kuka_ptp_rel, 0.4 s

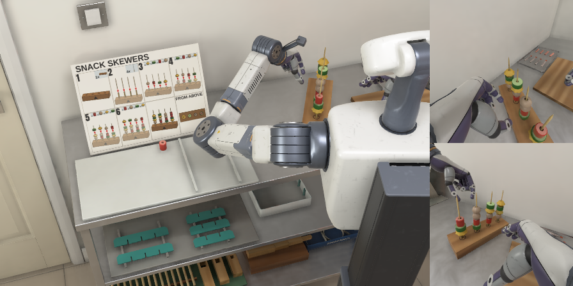R joints 74 56 -85 115 -117 36 -124, 535 -93 153, -3 48 -88, 94 32 14, 96, tips 15 -12 123, 21 106 124, 4 106 125, -13 107 122, -28 104 102. L joints 47 35 -33 98 62 -72 36, 611 130 178, -9 -49 -86, -98 19 0, 22, tips 15 -21 125, 15 -72 125, 6 -43 74, -10 -40 66, -21 -39 59. Torso joints 729. Base. Camera -840 372 1261, 72 3 -69, 2 -100 -1

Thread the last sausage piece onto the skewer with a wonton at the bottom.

R: PTP_REL {A1 0.00, A2 -0.01, A3 0.01, A4 0.04, A5 -0.06, A6 0.03, A7 0.06}
L: PTP_REL {A1 -0.17, A2 0.51, A3 0.33, A4 0.31, A5 0.43, A6 -0.11, A7 -0.16}
